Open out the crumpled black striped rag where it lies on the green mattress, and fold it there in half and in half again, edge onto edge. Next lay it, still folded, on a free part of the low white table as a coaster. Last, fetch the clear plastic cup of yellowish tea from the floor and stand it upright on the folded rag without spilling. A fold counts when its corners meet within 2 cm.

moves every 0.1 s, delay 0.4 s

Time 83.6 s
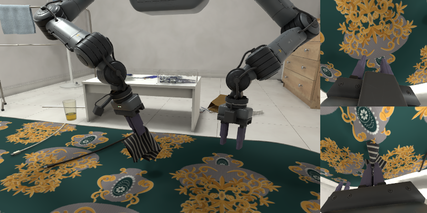C518 R482575418535592516431513571009e408486454 L557587414494600494425500566044e624495455

R495495498505519487500
R495496498503519486500
R495496497503519486500
R495495496503519486500
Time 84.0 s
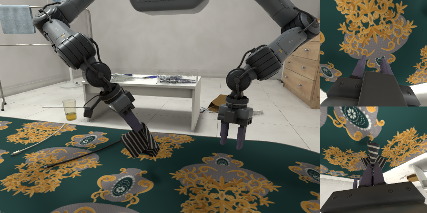C518 R481571416551584519455507589009e405488457 L557587414495600494425500566044e624495455

R495495495503519486500
R495495496503519486500
R494495496502519487500
R493496496502518487500
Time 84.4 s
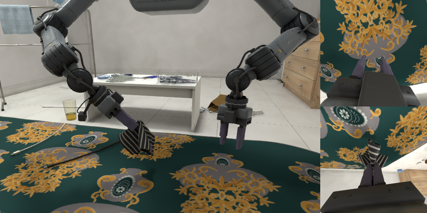C518 R478569415571571506484508598009e397492470 L557587414494600494425500566044e624495455

R494497497502514489497
R496498497502511492500
hold
R500499499
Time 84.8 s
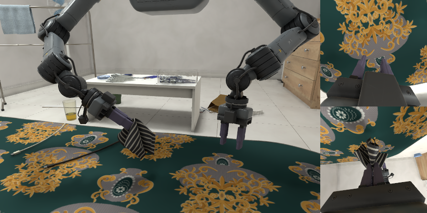C518 R476567413582555486515504599008e393496484 L557587414494600494425500566044e624495455

hold
hold
hold
R500500501500500500496
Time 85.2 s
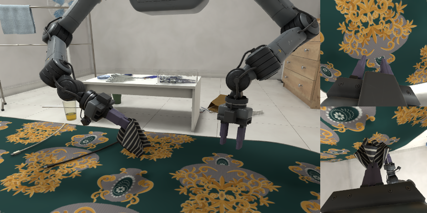C518 R474566413585547476527499596003e393498492 L557587414494600494425500566044e624495455

hold
hold
hold
hold
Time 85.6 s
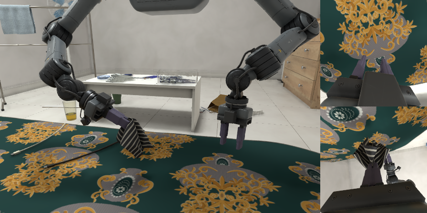C518 R474566412585547476527499596002e393498492 L557587414495600494425500566044e624495455

hold
hold
hold
hold
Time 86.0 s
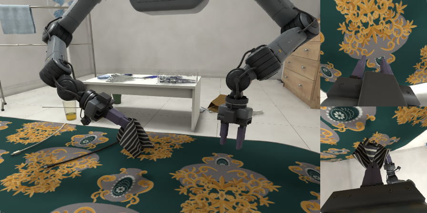C518 R474566412585547476527499596002e393498492 L557587414494600494425500566044e624495455

hold
hold
hold
hold
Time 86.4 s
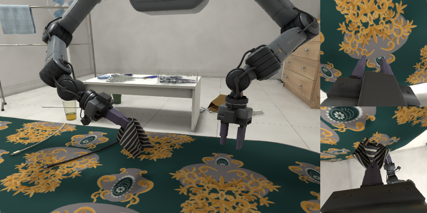C518 R474566413585547476527499596002e393498492 L557587414495600494425500566044e624495455

hold
hold
hold
hold
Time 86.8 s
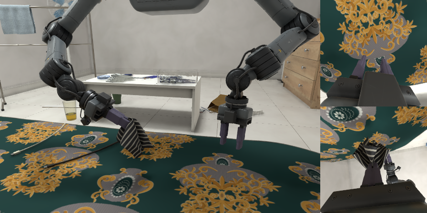C518 R474566412585547476527499596002e393498492 L557587414495600494425500566044e624495455

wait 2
R502502500499495504500
R504503500498489509500
R505504500497484513500
R505505500497480516500
R505505500497479517500
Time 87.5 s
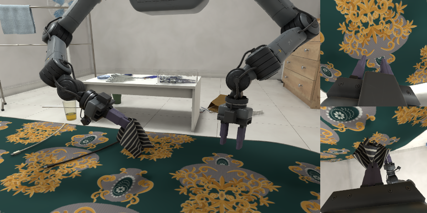C518 R474566413585548477526500596002e393498492 L557587414495600494425500566044e624495455

R504505500497479517500
R503505501497479517500
R503505501497480517500
R503505500497480517500
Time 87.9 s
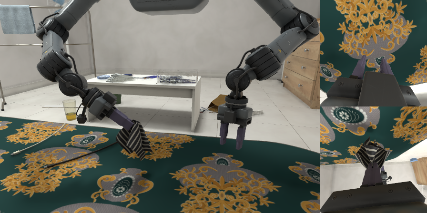C518 R476568413577564495500507600002e394495480 L557587414495600494425500566044e624495455

R503505500496479516500
R504505500493478515500
R505506501491478513500
R505506502490478511500
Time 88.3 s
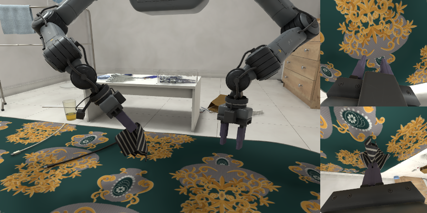C518 R478570413557581513468508594002e400490464 L557587414495600494425500566044e624495455

R505507502490478510500
R505507502490478510500
R506507501489478510500
R506506500489478510500
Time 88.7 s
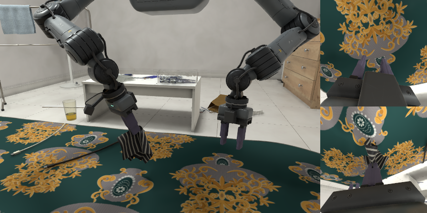C518 R480573413533593518437508577002e409485452 L557587414495600494425500566044e624495455

R506506500490479510500
R505505501492482508500
R504504501494487506500
R501502500496493504500
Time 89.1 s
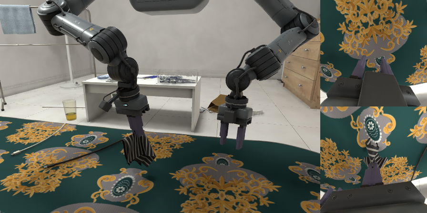C518 R482576414513599510414506551002e415483446 L557587414495600494425500566044e624495455

hold
hold
hold
hold
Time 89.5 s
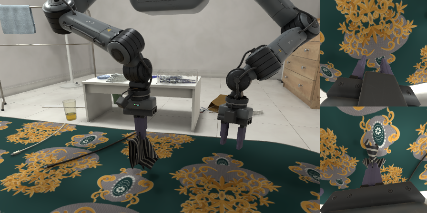C518 R484578414501600500404501529002e421482443 L557587414495600494425500566044e624495455

hold
hold
hold
hold
hold
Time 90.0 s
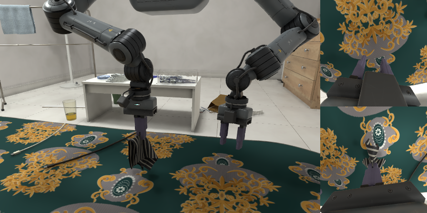C518 R484578414500600500404500528002e422482442 L557587414494600494425500566044e624495455

hold
hold
hold
hold
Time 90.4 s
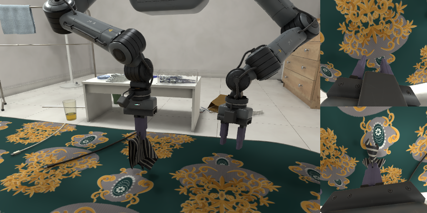C518 R484578414500600500404500528002e422482442 L557587414495600494425500566044e624495455

hold
R499509494
R498517486501500500500
R496520479
R495519473
R492517470
R491517470
R493521478
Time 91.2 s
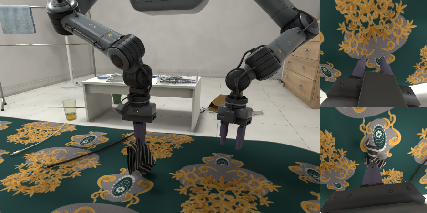C518 R483583410500600501404500528002e424483442 L557587414495600494425500566044e624495455

R497525489
R501525499
R502523506
R502520508
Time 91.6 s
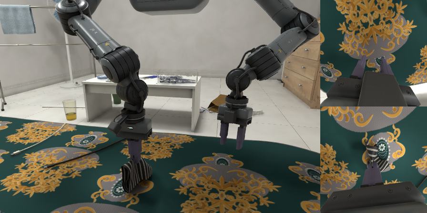C518 R479591397500600501404500528002e432483440 L557587414495600494425500566044e624495455

R502516508500500500522
R501509504
hold
R500499499
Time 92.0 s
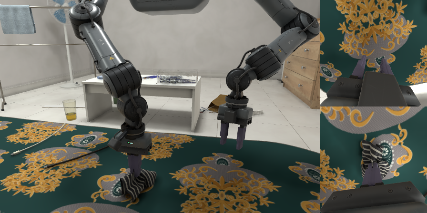C518 R480602397500600501404500528002e441487441 L557587414495600494425500566044e624495455

R500496500
R500488500
R499479501500501500520
R495475504500505500500
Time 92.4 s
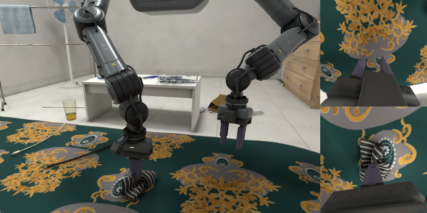C518 R480605398500600501404500528003e443489443 L557587414495600494425500566044e624495455

R491475509500511500500
R486480515500519500500e466497506
R483487521501526500500e466501512
R481490523501528500500
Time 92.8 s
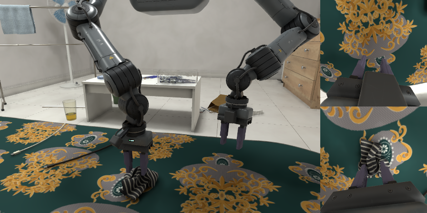C518 R480599399500600500404500530044e438488442 L557587414495600494425500566044e624495455

R481491523501528500500
R481490522500529500500
R482490522500529500500
R482490521501527500500
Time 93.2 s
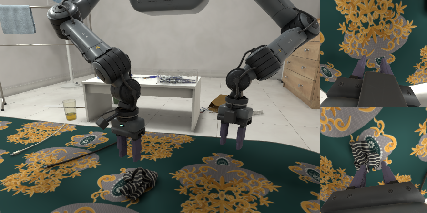C518 R473591406500600500418500558044e423486445 L557587414494600494425500566044e624495455

R483492520501525500500
R487493516500520500500
R491495511500514500500
R496498505500507500500
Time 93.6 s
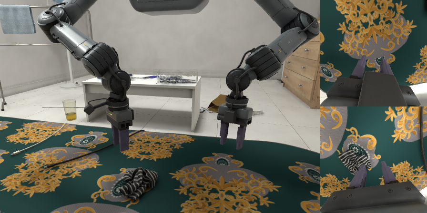C518 R465586416501600500451500587044e410489454 L557587414494600494425500566044e624495455

hold
hold
hold
hold
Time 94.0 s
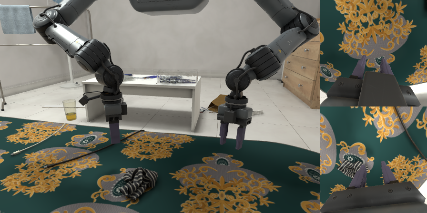C518 R460583422501600500476500597044e403490461 L557587414494600494425500566044e624495455

hold
R497500500500507500496 L490500496500498501484
R494500499499514500500 L479499490500497502500
R489500498498521499500 L468499483500496503500
R487500497498527499500 L459499480500495503500
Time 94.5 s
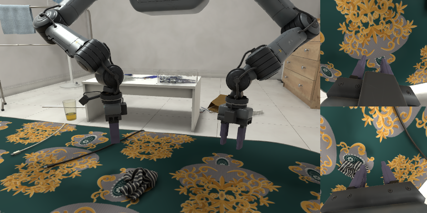C518 R460583422501600500476500597044e402490462 L557587414495600494425500566044e624495455

R486501498497530499500 L455499478499494504500
R486500497497531499500 L455499478499494504500
R487501498497532499500 L457499478500494503500
R488501498497531498500e492502513 L456499478500494504500
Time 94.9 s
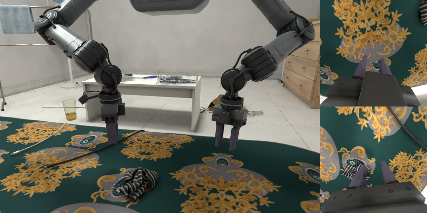C518 R458583421501600498495502600043e400490464 L549587410492599494422498563030e618500453

R488501497497530498500e493501513 L456500478499494504500
R488501495497530498500e495503513 L457502480499494504500
R488502493497529497500 L459505482500494504500
R490504492496528497500 L461509484500495503500
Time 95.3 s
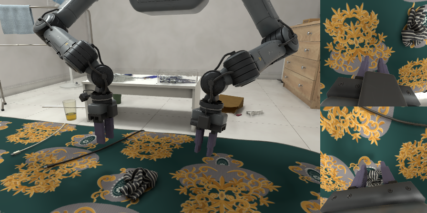C518 R452583420501600494542505591040e397492471 L529586400487599492417494555028e602508447

R491504490496528497500 L462511485499495503500
R491504489496528496500 L463513486499495503500
R491504488496528495500 L463513486499495503500
R490505489496527495500 L464512487499495503500
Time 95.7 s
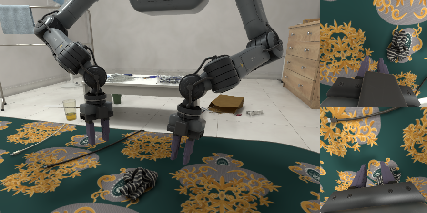C518 R447584418500599489578507562040e395494476 L510587391482598491413489548028e586511441

R492504491497522497500 L470510489499496503500
R494502494498516498500 L478507492499497502500
R499501496498508499500 L490504496
L499502498500499501500
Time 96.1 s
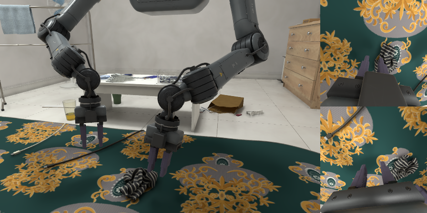C518 R443586413500599483597504523040e395496481 L494593385479597489410485541028e572512436

R501500501500500500500
L501500501
hold
hold
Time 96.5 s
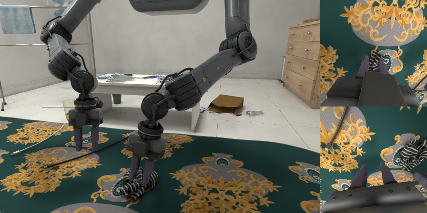C518 R439587410499598480600501498040e396498484 L483596381477596487409483537028e563510434

hold
R500500499 L500500501
L499501502
hold
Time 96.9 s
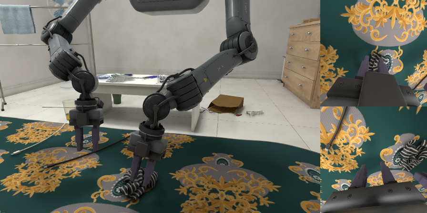C518 R440587411499598480600501498040e396498484 L484596381476596487409482536028e563511434

hold
hold
L500506497502506500500
L501512495505511501500
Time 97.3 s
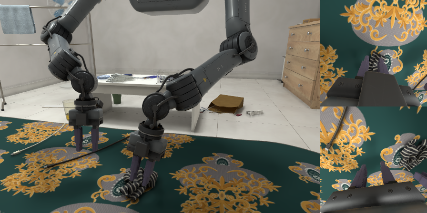C518 R440587410499598480600501498040e396498484 L483597381476596487409482536028e563511434

L501514493506513502500
L501515493505513502500
L499515497504508501500
L497515502502503500500
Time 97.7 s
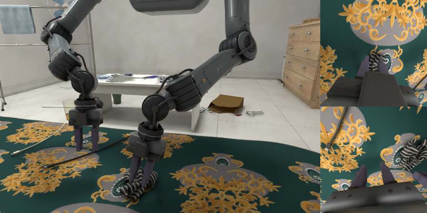C518 R440587411499598480600501498040e396498484 L483598382476596489410482539028e562510433

L497514504499501495500
L498511504498501490500
L497508501497501488500
L498506499497501487500
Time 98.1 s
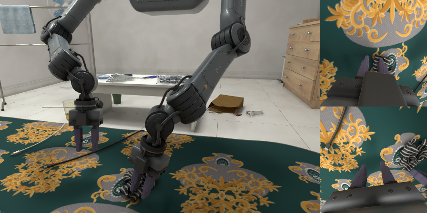C518 R440587410499598479600501498040e396498484 L483604379472596501418476552028e553505426

L500503499498500491500
hold
hold
hold
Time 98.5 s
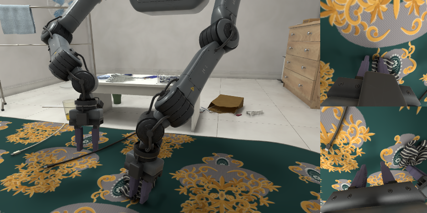C518 R440587411499598480600501498040e396498484 L482610380484599499417487554028e543501425

hold
hold
hold
L499500500
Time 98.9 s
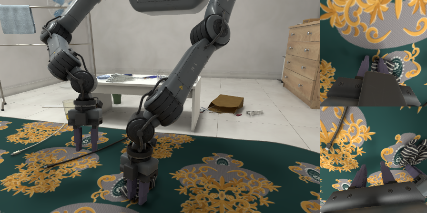C518 R439587410499598480600501498040e396498484 L482610380492600497416495554028e538499425

hold
hold
L500501500
L499501500500500500495
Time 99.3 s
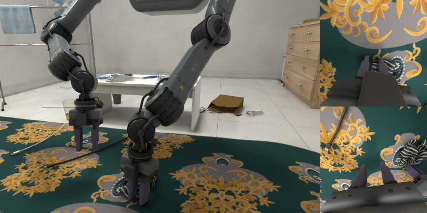C518 R440587410499598480600501498040e396498484 L482610380492600497416495554028e538499425

L498501501
L497501502499500500490
R500500500 L497501502
L498501503500500500491
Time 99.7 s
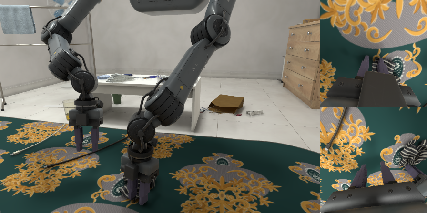C518 R440587410499598480600501498040e396498484 L482610380492600497416495554028e538499425

L498501502
L498501502500500500493
L497501503
L498503503
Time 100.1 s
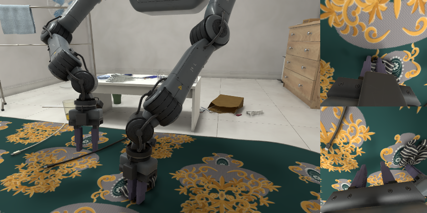C518 R440587410499598480600501498040e396498484 L481611380492600497416495555018e537499426

L499501502
hold
hold
hold
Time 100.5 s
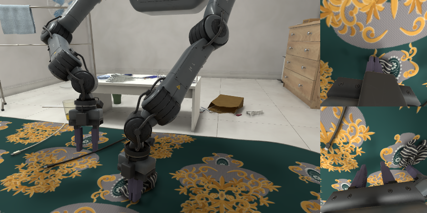C518 R440587410499598479600501498040e396498484 L480610381491600497416495555003e537499426

R503501498 L505492501
R508502496500500500496 L511484501
R516504493500499500500e509502489 L522483499501500502500
R521505491501498500500 L529485497502499505500
